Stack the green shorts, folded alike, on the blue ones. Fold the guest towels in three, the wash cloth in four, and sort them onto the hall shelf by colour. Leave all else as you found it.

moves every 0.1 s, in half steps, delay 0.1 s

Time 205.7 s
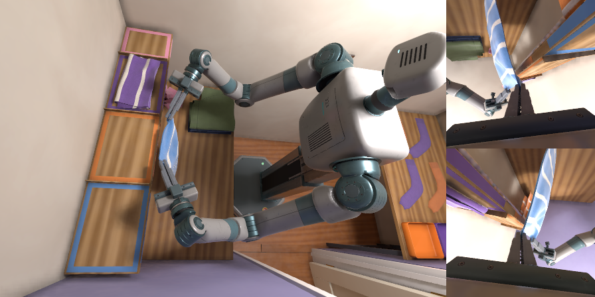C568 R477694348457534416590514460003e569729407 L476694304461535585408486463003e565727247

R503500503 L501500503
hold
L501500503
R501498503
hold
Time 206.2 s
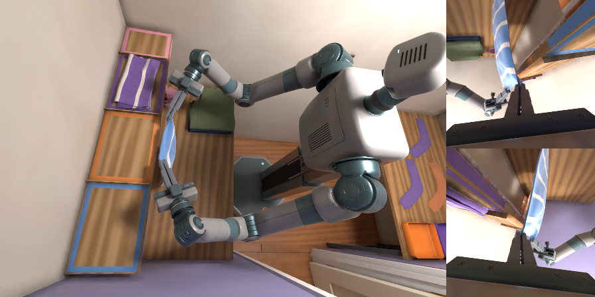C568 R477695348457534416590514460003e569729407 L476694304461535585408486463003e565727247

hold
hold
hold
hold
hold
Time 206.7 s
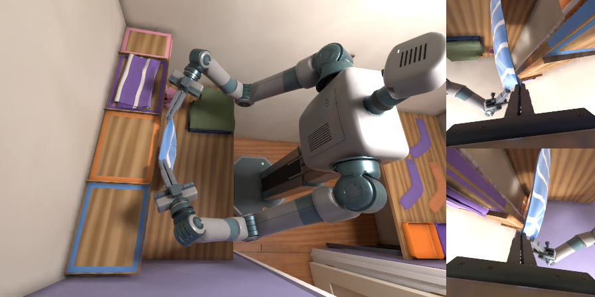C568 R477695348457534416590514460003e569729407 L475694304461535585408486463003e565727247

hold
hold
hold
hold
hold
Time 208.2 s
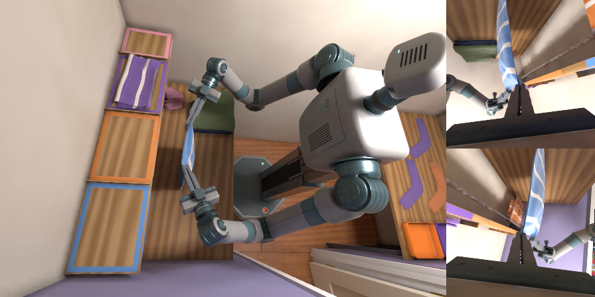C568 R499705347461536415592508461003e586738408 L498706303465536586407492465003e584737245

R575536499499496496500 L577532499499504496500e564522499
R573542498499496496500 L575538499499504496500e566520498
R571546497501496496500 L572544500498506495500e569516497
R568548499501494496500 L570548499498506495500e570514495
R566552498502494494500 L566552498498506495500e571512497
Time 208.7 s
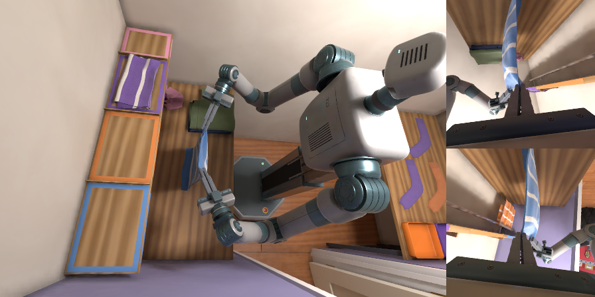C568 R515714347464538415593506464003e602743409 L515714303468538587405495468003e600742244

R564556499502494494500 L565556497498506495500
R562558499501494496500 L562556499498506495500
R559560500501494496500 L561558500497506497500
R558560499503494497500 L559558500499506497500
R555560500503494497500e567504496 L558560499499506497500
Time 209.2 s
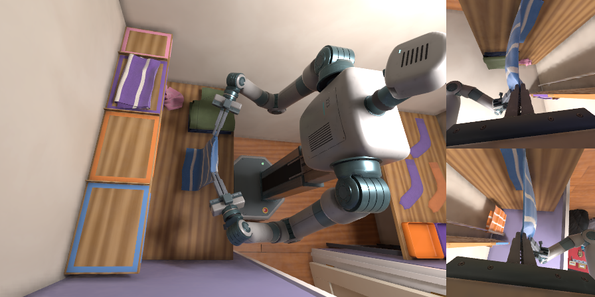C568 R527726346469540414595503468003e619746410 L527726302473540587404497471003e617744244

R556562498503494497500 L556560498498506495500
R557564495502496494500 L555560500
R559564495502496494500 L555562500497504497500e564498510
R558564499503496497500 L557562501497506497500e564498512
R555562500503494497500 L555562500497506497500
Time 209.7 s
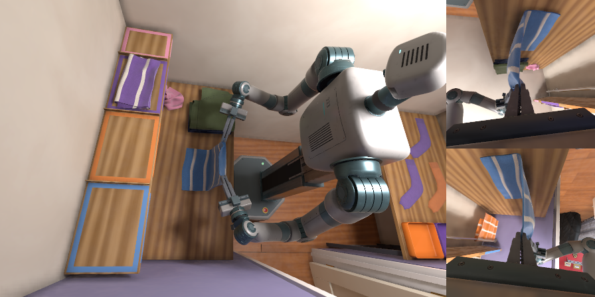C568 R541742346474542413596500471003e636746409 L541741302477542588403499475003e633744244

R553562500503494497500 L553562500495506496500
R551564499504494495500 L551566499496506494500
R551564499506494494500 L549568498494506494500
R551564501508494494500 L549568498493506495500
R549564500508494494500 L549564500491506495500
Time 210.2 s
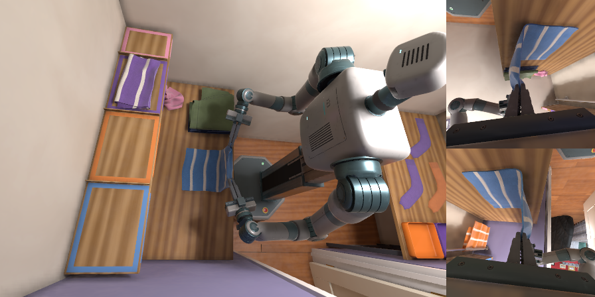C568 R553756346479546414597498476003e649744410 L552757302483546587402502480003e646743245

R542554500506494496500 L544554501493506495500
R532540501 L534540501495504496500
R518522502503498497500e515498495 L520524498e514498507
hold
hold
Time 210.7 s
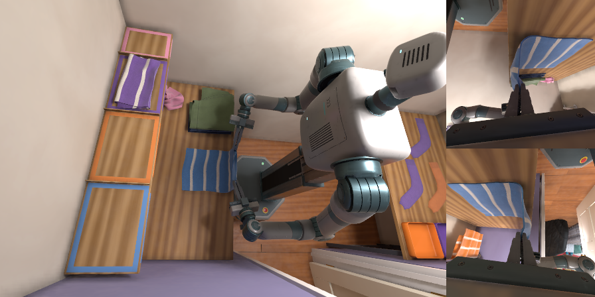C568 R560766346483549415598497478003e656742410 L560767302486549586402503483003e653741245

L502500501
hold
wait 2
R500500500 L500498500
R494502500 L494502500496502499500
R485506501503498497500 L483508500495502496500
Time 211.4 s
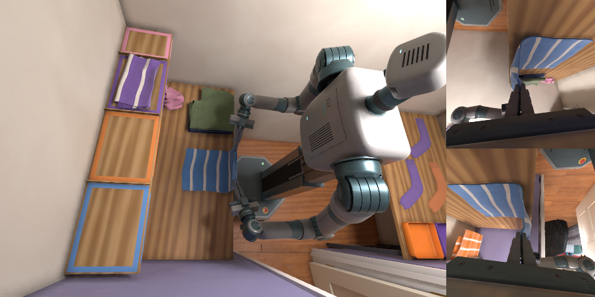C568 R560766346483550415598496479003e655742410 L560767302487550586402504483003e653741246

R473514503506498494500 L470514502492502493500
R463522508508498490500 L461522503491502490500
R459526509508498488500 L456524506489502490500
R461528509511498487500 L456526504489502488500
R464530506510498489500 L459528502489500488500
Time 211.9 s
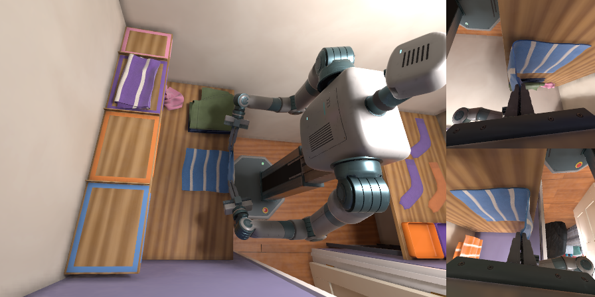C568 R554770346487554417598492480003e646744411 L553771303491555583402508484003e643743245

R464532506510500489500 L462532499489500490500
R464536504510500489500 L464534500489500490500
R464538504510500489500 L463536502489500490500
R464540504510500491500 L465538503491500490500
R466540505510500491500 L467542503491500490500
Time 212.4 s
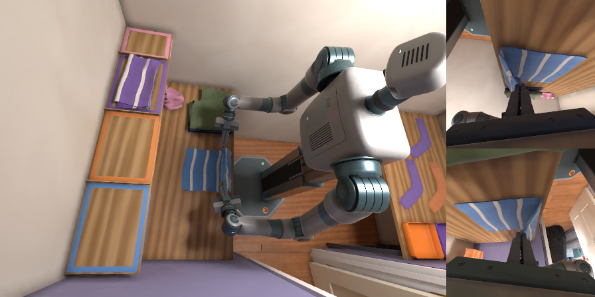C568 R545778347493561421597484480003e633746411 L543778303497562579403516484003e630745245

R469540504510500491500 L468542499490500492500
R471540505509500493500 L468542499490500492500
R471540503506500494500 L471544498492500493500
R473542503506500494500 L471544498491500495500
R474544501506500494500 L473544499493500495500
